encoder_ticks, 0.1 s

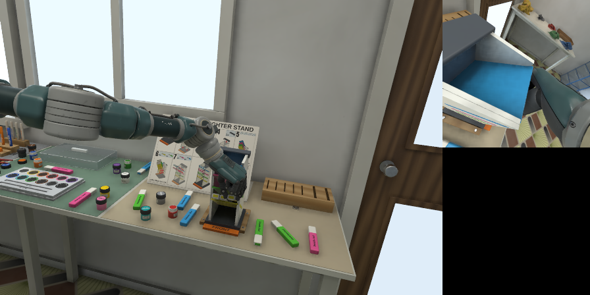R joints 87 99 -103 72 59 -56 80, 329 -779 136, 12 -1 -99, 0 -100 1, 10, tips 15 30 124, 15 65 125, 7 45 63, -10 42 56, -22 41 51. Torso joints 711. Base. Camera -435 -905 542, 93 21 -32, 24 -97 8
3043,3176,878,2864,2718,1412,2953,10,15,30,124,15,65,125,7,45,63,-10,42,56,-22,41,51,711,0,0,2048

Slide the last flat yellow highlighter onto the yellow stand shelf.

3042,3176,877,2864,2717,1414,2955,11,15,29,124,15,67,125,7,45,63,-11,42,56,-21,41,51,711,0,0,2048
